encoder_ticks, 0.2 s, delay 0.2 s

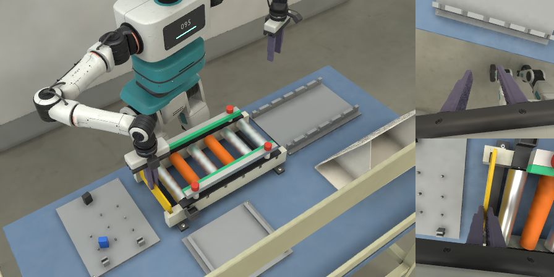R joints 90 80 -90 106 -90 90 39, 403 -428 91, 0 0 -100, 23 97 0, 6. L joints 118 73 -105 130 -77 94 -115, 331 296 159, 0 0 -100, 16 -99 0, 52. Torso joints 380. Base. Camera 1141 -926 1248, -47 48 -74, 73 68 -2
3076,2955,1026,3254,1026,3077,2495,6,3389,2882,852,3526,1177,3117,743,52,380,0,0,2048

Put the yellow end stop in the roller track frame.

3074,2955,1025,3254,1025,3076,2496,24,3389,2883,852,3526,1177,3117,743,51,380,0,0,2048
